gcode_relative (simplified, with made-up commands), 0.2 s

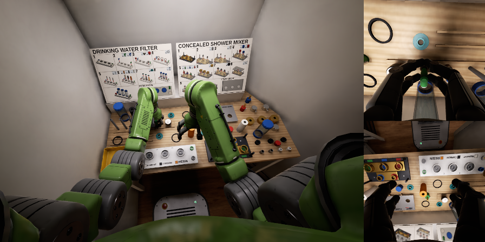R 385 -97 246, 0 0 -100, 3 100 0, 115, tips 18 -65 147, 18 65 147, -18 65 147, -18 -65 147. L 556 93 62, 0 0 -100, 1 100 0, 0, tips 18 5 146, 18 -6 146, -18 -14 146, -18 14 146. Base. Camera 100 -8 838, 51 -6 -86, -12 -99 0

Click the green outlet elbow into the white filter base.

T1 G91 G1 X15.5 Y-29.8 Z-2.7 A0.1 B0.1 C-4.5 S98.9
T1 M100 (thumb) 0.0 3.8 -0.3
T1 M100 (index) 0.0 -7.4 -0.2
T1 M100 (middle) 0.0 -7.4 -0.2
T1 M100 (ring) 0.0 7.4 -0.2
T2 G91 G1 X-3.9 Y-4.4 Z31.0 A0.0 B0.0 C0.0 S0.5
